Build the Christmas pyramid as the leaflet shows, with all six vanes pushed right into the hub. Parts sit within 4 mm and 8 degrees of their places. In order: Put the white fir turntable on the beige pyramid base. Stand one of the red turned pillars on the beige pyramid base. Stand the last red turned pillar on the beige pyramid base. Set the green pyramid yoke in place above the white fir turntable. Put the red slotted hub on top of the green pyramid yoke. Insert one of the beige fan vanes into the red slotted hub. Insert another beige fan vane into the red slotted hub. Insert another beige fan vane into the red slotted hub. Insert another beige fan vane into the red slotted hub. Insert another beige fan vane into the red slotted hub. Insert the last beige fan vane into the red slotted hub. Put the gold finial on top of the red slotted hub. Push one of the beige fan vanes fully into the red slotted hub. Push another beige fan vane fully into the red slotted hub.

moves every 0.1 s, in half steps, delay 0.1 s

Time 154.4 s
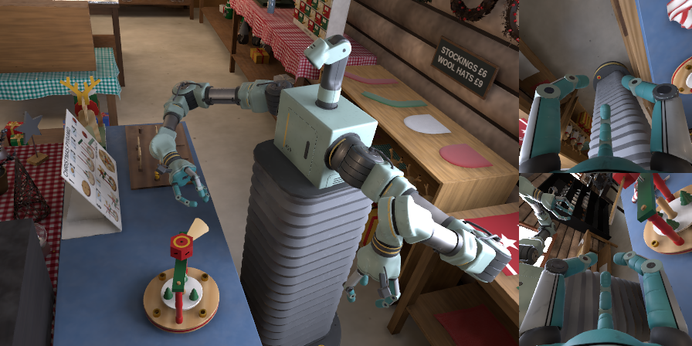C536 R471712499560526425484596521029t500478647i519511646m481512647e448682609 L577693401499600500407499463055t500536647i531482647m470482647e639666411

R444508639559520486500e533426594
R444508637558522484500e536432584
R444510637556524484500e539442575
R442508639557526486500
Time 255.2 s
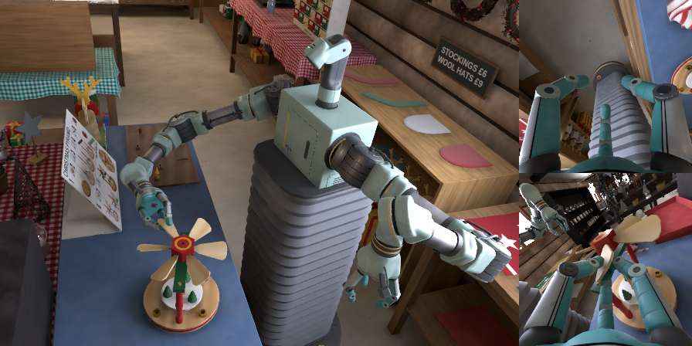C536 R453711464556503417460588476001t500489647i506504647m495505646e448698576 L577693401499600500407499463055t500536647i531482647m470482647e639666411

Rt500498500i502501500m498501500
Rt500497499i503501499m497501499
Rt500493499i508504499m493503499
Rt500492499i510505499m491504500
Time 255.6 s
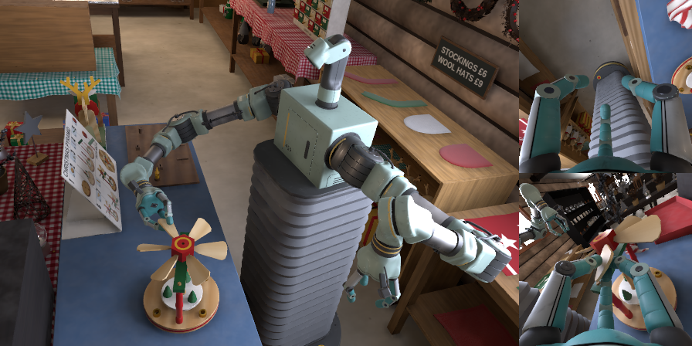C536 R453711464556503417460588476007t500485647i508505647m492506646e448698576 L577693401499600500407499463055t500536647i531482647m470482647e639666411

Rt500496500i508504500
Rm495502501
hold
R497496508
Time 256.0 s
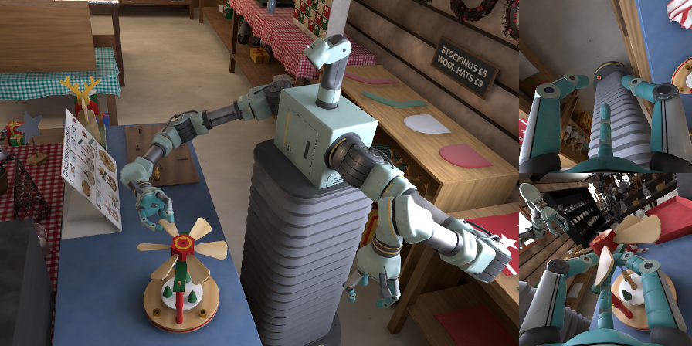C536 R453711464556503417460588476023t500480647i517510646m484510646e448698576 L577693401499600500407499463055t500536647i531482647m470482647e639666411

R489496520
R479494535
R469494551
R465494557
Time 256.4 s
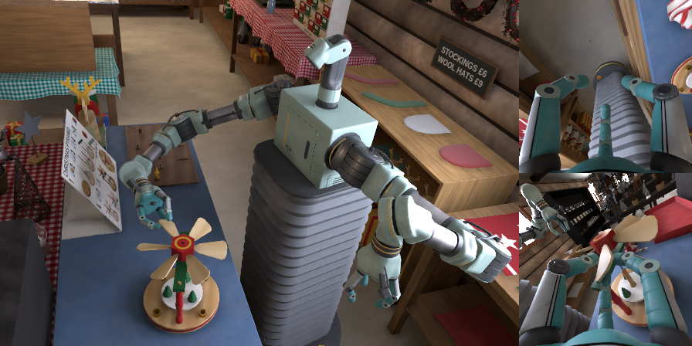C536 R451711466556503417460588476023t500480647i517510646m483510646e448698578 L577693401498600500407499463055t500536647i531482647m470482647e639666411

R467496553
R475496540
hold
hold
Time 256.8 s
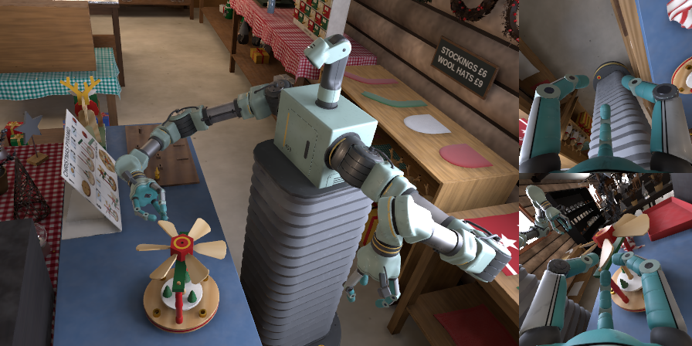C536 R446711474556503417460588476023t500480647i517510646m483510646e448697583 L576693401498600500407499463055t500536647i531482647m470482647e639666411

hold
hold
hold
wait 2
R493498521502500502500t500492500i507504500m492504500
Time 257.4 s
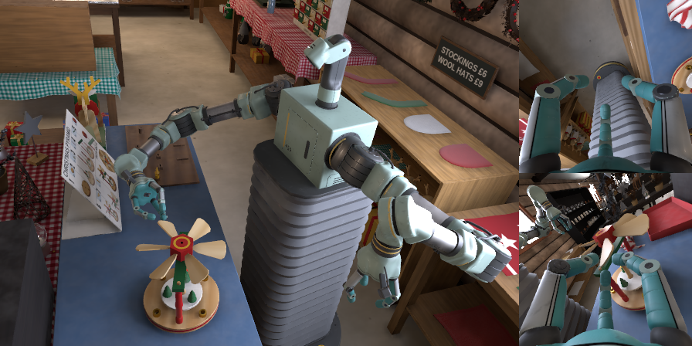C536 R445711474556503417460588476023t500480647i517510646m483510646e448697583 L577693401499600500407499463055t500536647i531482647m470482647e639666411

R484500543507500505500
R473506580516500512500m494504500e488460556
R467512612525500521500i503502500
R466518632534498530500
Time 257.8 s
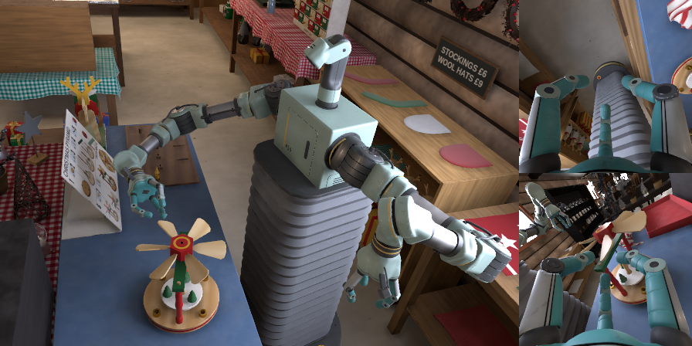C536 R443711479556507417458588479038t500473647i523513646m477513646e447695587 L577693401498600501407499463055t500536647i531482647m470482647e639666411

R467522642539498535500
R471524643543498536500
R473526643546498538500
R473528643548498538500
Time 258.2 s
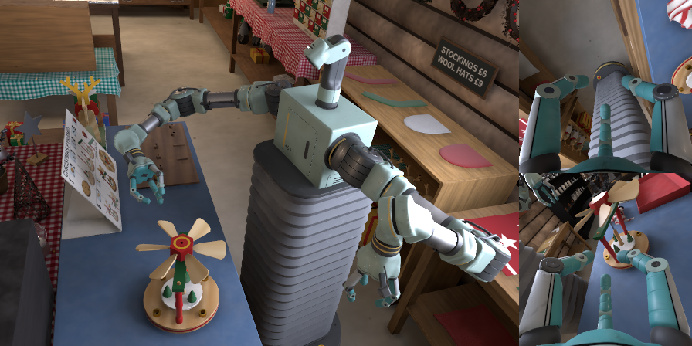C536 R438716500553532421443582495040t500472647i524514646m476514646e446684603 L576693401498600500407499463055t500536647i531482647m470482647e639666411

R473528643548496538500
R473528643548496538500e520430570
R475528643547496536500
R475528643547496536500
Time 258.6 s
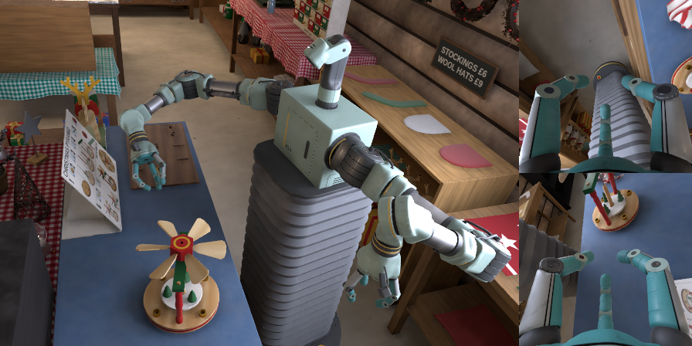C536 R433721522545560434428568514040t500472647i524514646m476514646e449673617 L577693401499600500407499463055t500536647i531482647m470482647e639666411

R475530643547496536500
R475530641549494536500
R475530641550494538500
R475530639549494536500
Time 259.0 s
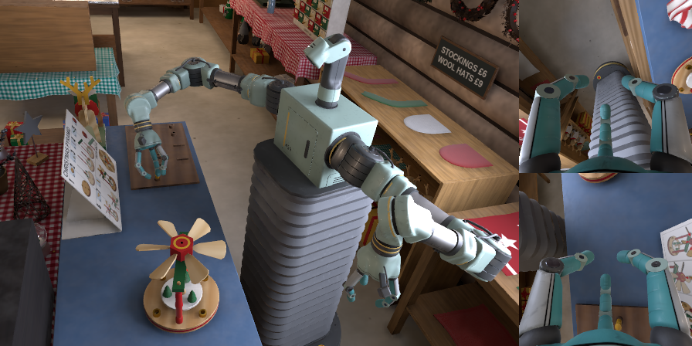C536 R429727545532582453416548527040t500472647i524514646m476514646e454665627 L576693401499600500407499463055t500536647i531482647m470482647e639666411

R477532638549494536500
R478534634547494534500
R479538628545494532500
R481546614540496529500
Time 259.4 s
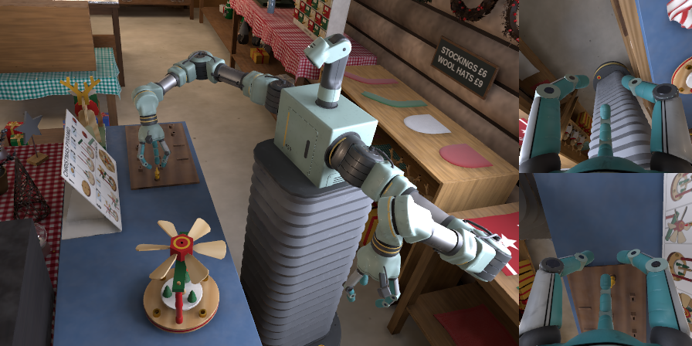C536 R425733567516596477409523533040t500472647i524514646m476514646e459661634 L576693401499600500407499463055t500536647i531482647m470482647e639666411

R483554595534496526500
R489554566525498517500
R493546539515498510500
R498528518
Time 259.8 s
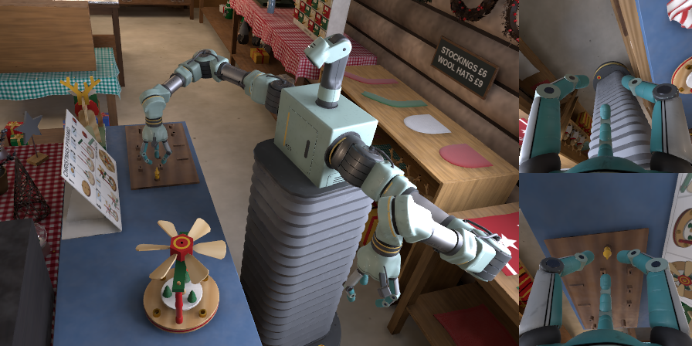C536 R422741584502600497406503534040t500472647i524514646m476514646e462662639 L577693402499600500407499463055t500536647i531482647m470482647e639666411

R501514506
hold
hold
hold
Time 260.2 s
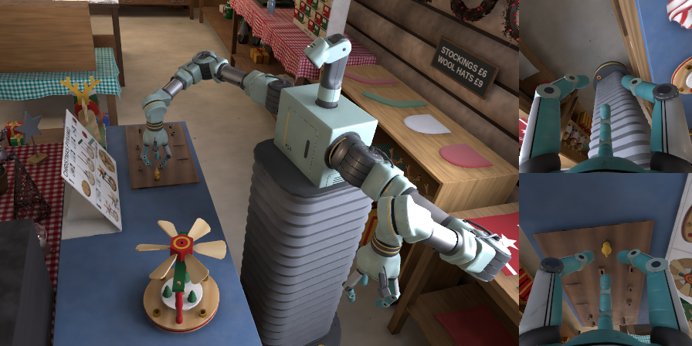C536 R421745586501600500406501534040t500472647i524514646m476514646e462663639 L576693401499600500407499463055t500536647i531482647m470482647e639666411

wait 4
R502498500
hold
hold
R500512500500500502500
R500528500
R498548500500502502500e490508489
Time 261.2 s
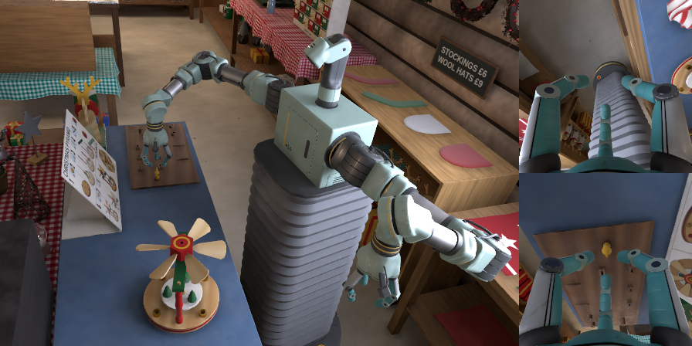C536 R421745586500600500406500534040t500472647i524514646m476514646e462663638 L576693401499600500407499463055t500536647i531482647m470482647e639666411

R498558502
R500560502
R500554502
R502542502
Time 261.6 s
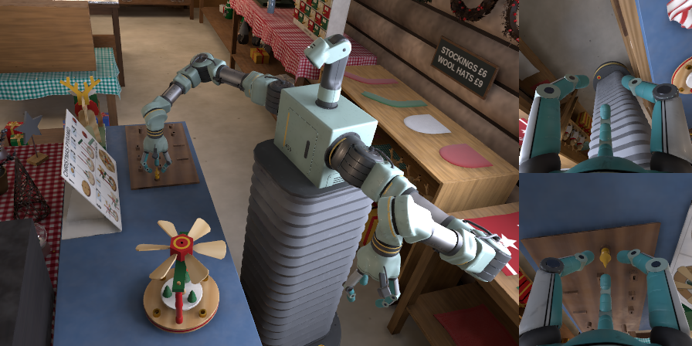C536 R421753586500600500406500534040t500472647i524514646m476514646e460665636 L576693401499600500407499463055t500536647i531482647m470482647e639666411

R502530502
R502516500
hold
hold
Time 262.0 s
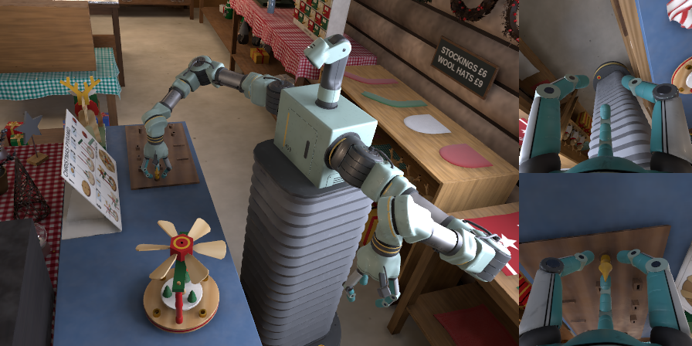C536 R421759586500600500406500534040t500472647i524514646m476514646e459667635 L576693401499600500407499463055t500536647i531482647m470482647e639666411

hold
hold
R502498502
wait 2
Rt500505500i496498500m504498500
hold
Rt500505500i496498500m504498500
Rt500505500i496498500m504497500
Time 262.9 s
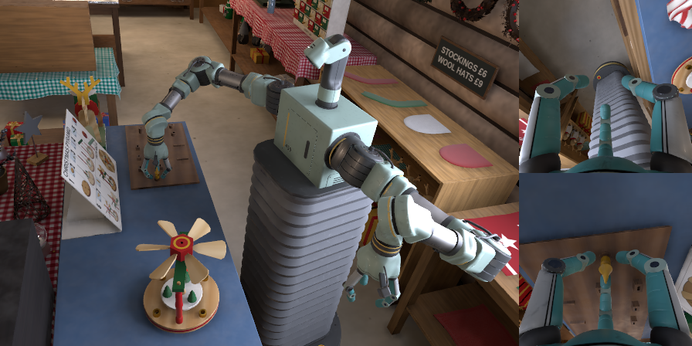C536 R421760586500600500406500534034t500476647i522513646m478513646e459668635 L576693401499600500407499463055t500536647i531482647m470482647e639666411

Rt500505500i496498500m504497500
Rt500505500i496498500
Rt500505500i496497500m504498500
Rt500505500i496497500m504498500
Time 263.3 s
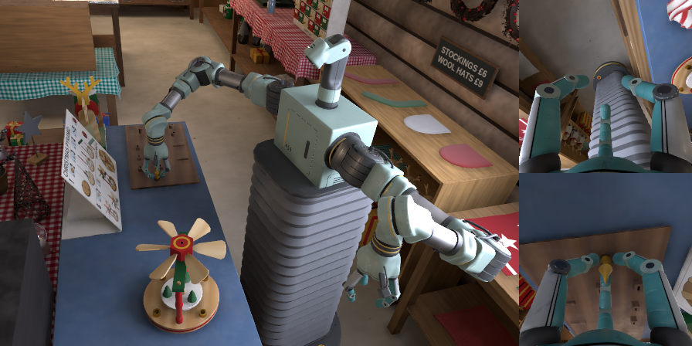C536 R421760586500600500406500534023t500481647i518511647m483510646e459668635 L576693401499600500407499463055t500536647i531482647m470482647e639666411

Rt500505500i496497500m504498500
Rt500505500i496498500m504498500
Rt500505500i496498500m504498500
Rt500501499i499499499m501499499
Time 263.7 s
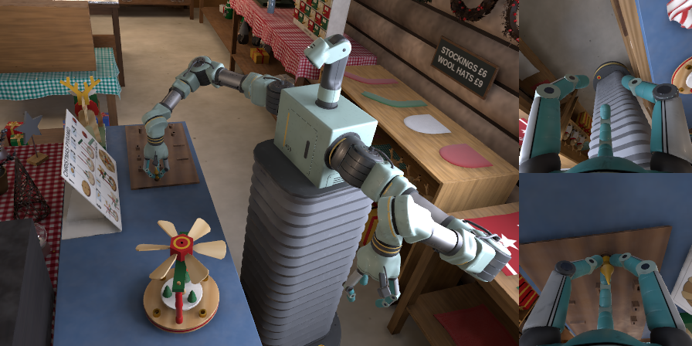C536 R421760586500600500406500534013t500487647i514508647m486508647e459668635 L576693401499600500407499463055t500536647i531482647m470482647e639666411

Rt500505497i493496496m507496496
Rt500510494i487492492m513492492
Rt500513493i483491490m516491490
Ri485491491
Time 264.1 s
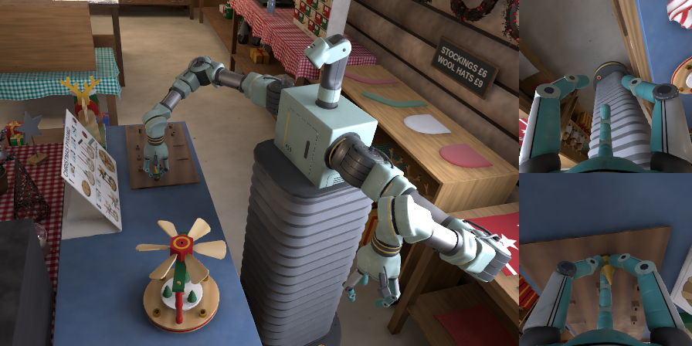C536 R421760586500600500406500534009t500489646i512507646m488507646e459668635 L576693401499600500407499463055t500536647i531482647m470482647e639666411

Rt500509495i485492491
hold
hold
R500488502
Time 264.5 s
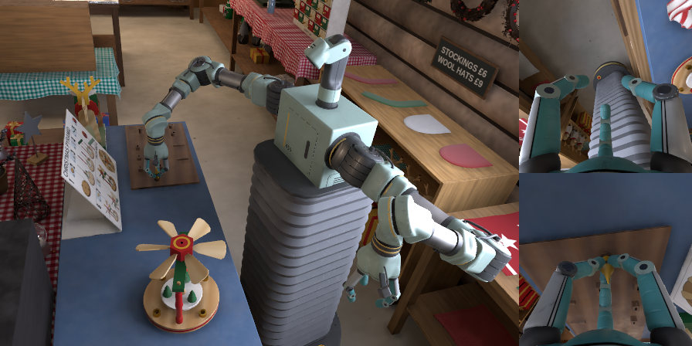C536 R421760586500600500406500534007t500491645i511506646m489506645e459668635 L577693401499600500407499463055t500536647i531482647m470482647e639666411

R500478502
R500462502
R500454502
R502450502
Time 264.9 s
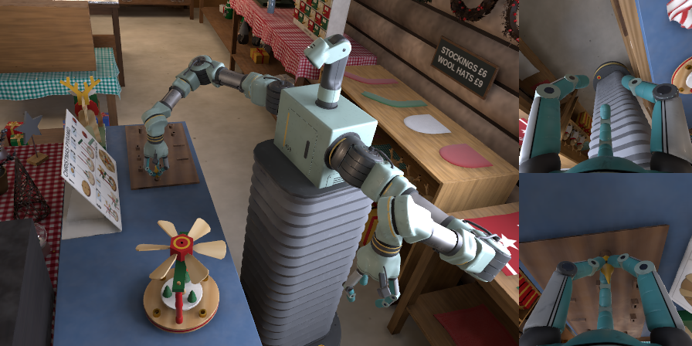C536 R421757586500600500406500535007t500491645i511506646m489506645e460667635 L576693401499600500407499463055t500536647i531482647m470482647e639666411

R502454500
R502468502
R502482500
hold
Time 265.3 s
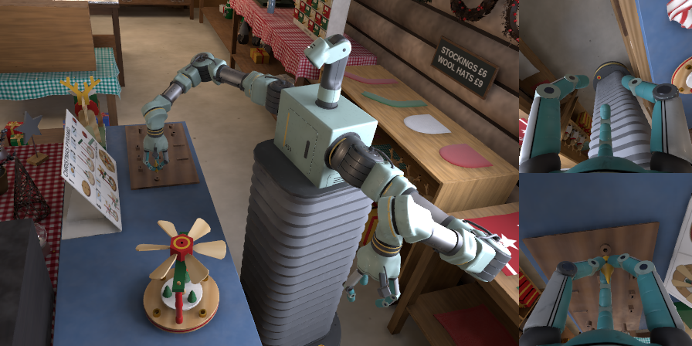C536 R421750586500600500406500535007t500491645i511506646m489506645e461664637 L577693401499600500407499463055t500536647i531482647m470482647e639666411

hold
hold
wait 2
R505480489498498500500t500509496i484493491m515493492
R510462472498496502500
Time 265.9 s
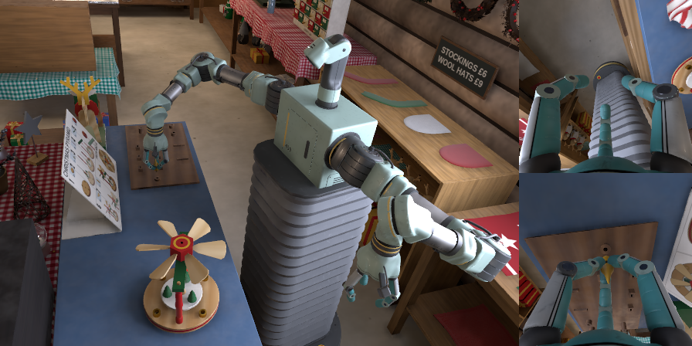C536 R421750586500600500406500534007t500491645i511506646m489506645e461664637 L576693401499600500407499463055t500536647i531482647m470482647e639666411

R522444438498490502500
R534434409500486502500
R543432383500484500500
R547434370500482500500
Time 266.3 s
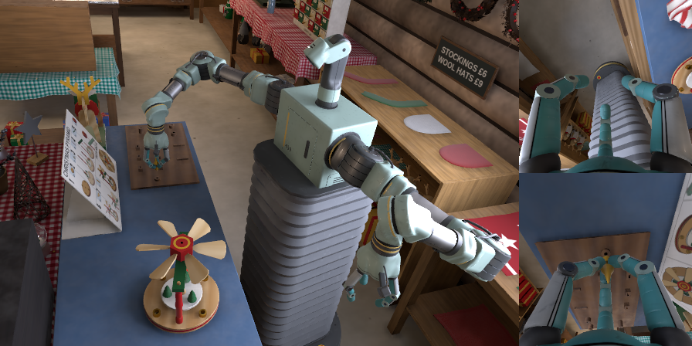C536 R423743578499600499405499531007t500491645i511507646m489507646e460662635 L576692402499600500407499463055t500536647i531482647m470482647e639666411

R548438364500482500500
R548440362500480500500m516493491e445468396
R550442364500480500500e448466388
R550442364500480500500e454462383
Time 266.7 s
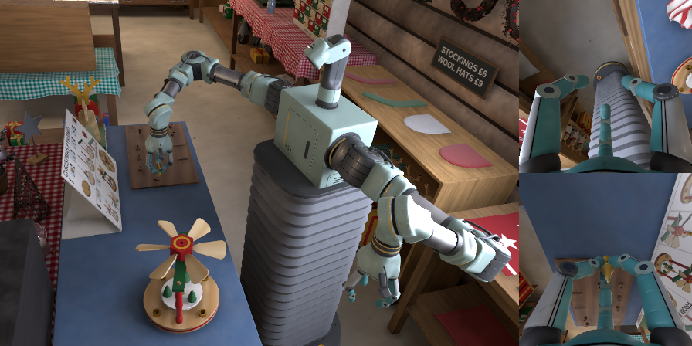C536 R430734558499600500402499521007t500491645i511507646m489507646e452658623 L576693401499600500407499463055t500536647i531482647m470482647e639666411

R550444364500480500500
R550444364500480500500
R548442364500480500500
R548442364498482498500
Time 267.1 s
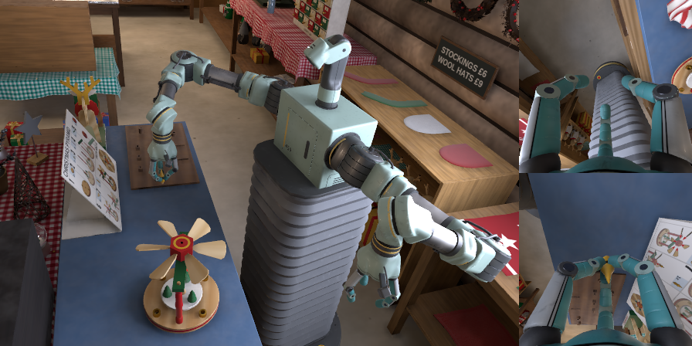C536 R437725536498600500401498510007t500491645i511507646m489507646e445652605 L577693401499600500407499463055t500536647i531482647m470482647e639666411

R548442364498482498500
R548442364498482500500
R550442364498480500500
R550442364498480500500
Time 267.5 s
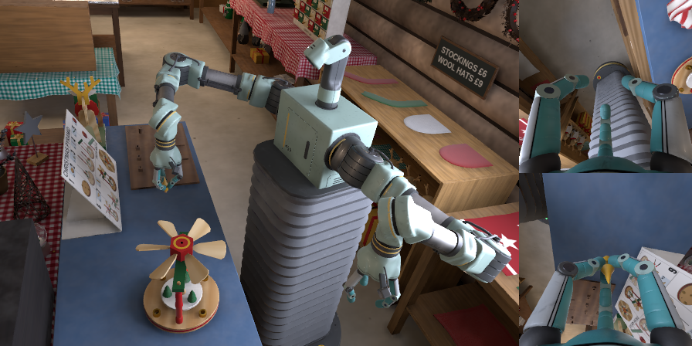C536 R444716514499600500400499501007t500491645i511507646m489507646e442647584 L577693401499600500407499463055t500536647i531482647m470482647e639666411

R550444364498480500500
R548444364498480500500
R548442364498480500500
R548444366500480500500
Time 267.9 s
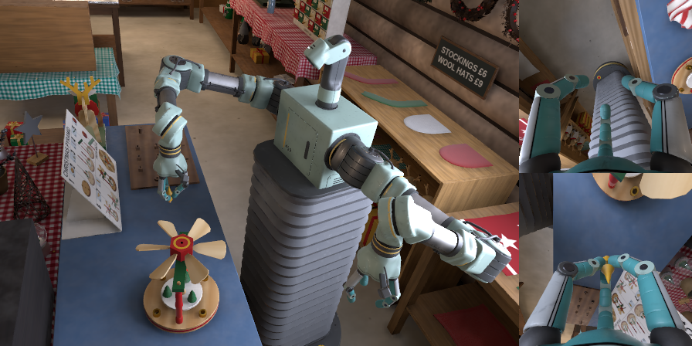C536 R451708492499600499401499490007t500491645i511507646m489507646e445641563 L577693401499600500407499463055t500536647i531482647m470482647e639666411

R548442366500480502500t500508496m516494491
R548444366498480502500
R549448368498480502500
R547454372498482500500
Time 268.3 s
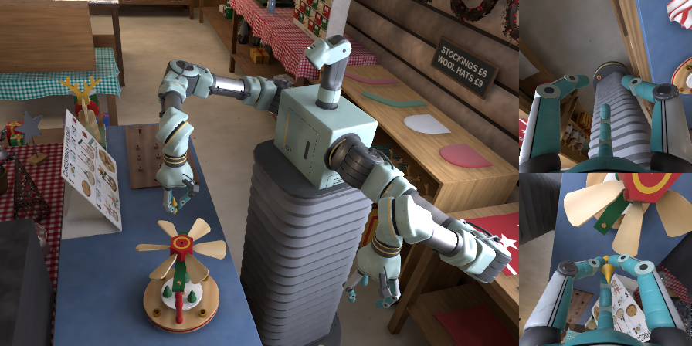C536 R458699470499600499402498479007t500491645i511507646m489507646e453636541 L577693401499600500407499463055t500536647i531482647m470482647e639666411

R544466381498482500500
R540480392498484500500
R529500419t500507496i483493490
R519514449498492500500
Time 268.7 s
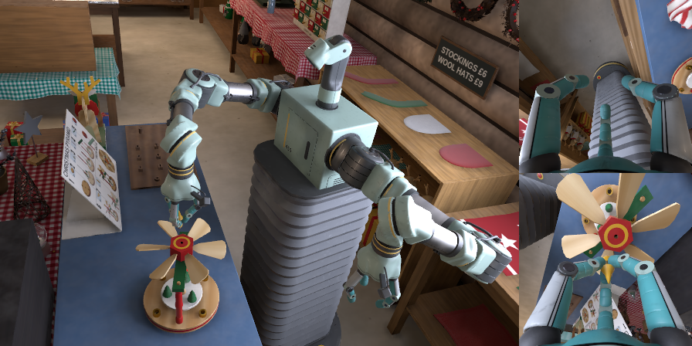C536 R465694450499600499405499470007t500491645i511507646m489507646e466634522 L577693401499600500407499463055t500536647i531482647m470482647e639666411

R509518479
hold
hold
hold
